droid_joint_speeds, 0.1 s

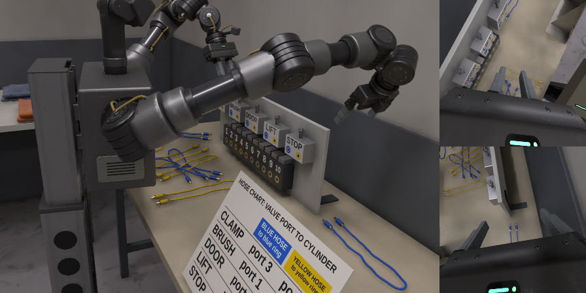R joints 120 14 -138 40 -46 84 44, 685 -198 349, -6 60 -79, 98 19 7, 110. L joints 134 43 -87 127 -64 30 129, 411 133 385, 21 -46 -86, -91 -42 0, 30. Torso joints 674. Base. Camera 34 -1163 687, 24 90 -37, 97 -25 3

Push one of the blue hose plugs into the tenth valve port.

[-0.03, 0.04, 0.04, -0.02, -0.12, -0.06, 0.18, 0.00, -0.01, 0.00, 0.00, 0.01, 0.00, -0.01, 0.00, 0.73, 0.004, 0.000, 0.000, 0.00]
